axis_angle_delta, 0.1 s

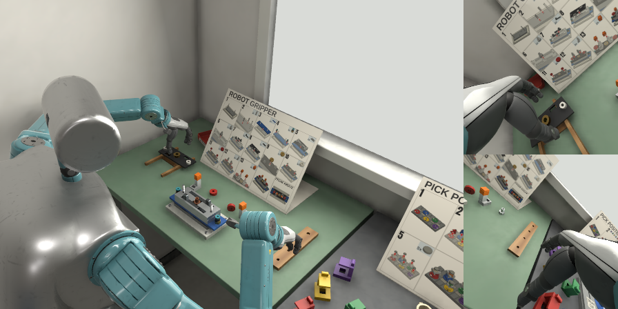R 488 -255 108, 0 0 -100, 100 0 0, 96, tips 15 -12 123, 21 106 124, 4 106 125. L 619 362 95, 1 4 -100, -100 -9 -1, 72, tips 16 -3 124, 21 -90 125, 4 -90 125. Base. Camera -135 -732 970, 56 60 -57, 74 -67 3

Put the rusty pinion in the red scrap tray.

right position: 0.0 0.0 0.0
left position: -2.1 -4.7 1.2; rotation: -0.59 0.39 -0.71 0.7; gripper: 7.2; thumb: -0.1 0.0 0.0; index: 0.0 0.0 0.0; middle: 0.0 -0.1 0.0
base: 0.0 0.0 0.0
